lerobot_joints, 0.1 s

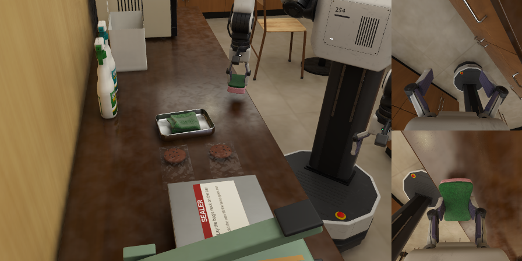R joints 145 12 125 -28 -22 -5, 445 -295 929, -1 0 -100, 40 -92 -1, 49. L joints 124 0 68 0 -56 0, 679 248 958, 0 0 -100, 0 -100 0, 96. Torso joints 634. Camera 1554 307 1556, -67 -48 -56, -59 81 1
{"right_j1.pos": 145.3, "right_j2.pos": 12.3, "right_j3.pos": 125.4, "right_j4.pos": -27.6, "right_j5.pos": -21.7, "right_j6.pos": -4.7, "right_grip.pos": 51, "left_j1.pos": 123.8, "left_j2.pos": 0.0, "left_j3.pos": 67.8, "left_j4.pos": -0.1, "left_j5.pos": -55.8, "left_j6.pos": 0.0, "left_grip.pos": 100, "t1.pos": 633.7}

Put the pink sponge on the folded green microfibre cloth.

{"right_j1.pos": 147.2, "right_j2.pos": 11.8, "right_j3.pos": 124.7, "right_j4.pos": -25.4, "right_j5.pos": -23.9, "right_j6.pos": 0.4, "right_grip.pos": 50, "left_j1.pos": 123.8, "left_j2.pos": 0.0, "left_j3.pos": 67.8, "left_j4.pos": -0.1, "left_j5.pos": -55.8, "left_j6.pos": 0.0, "left_grip.pos": 100, "t1.pos": 633.7}
